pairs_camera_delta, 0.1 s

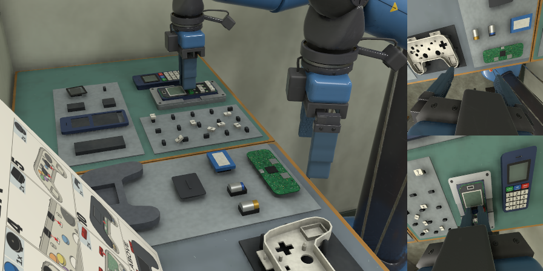R -35 -120 1000, -1 86 51, -31 -49 81, 14. L 155 17 631, -1 86 52, 8 -51 85, 94. Camera 448, 1 -86 -51

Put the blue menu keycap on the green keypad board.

R: position x=+0 y=+1 z=+1 rotation rx=+0.0 ry=-0.1 rz=-0.1 grip=-3 | L: position x=+0 y=+0 z=+0
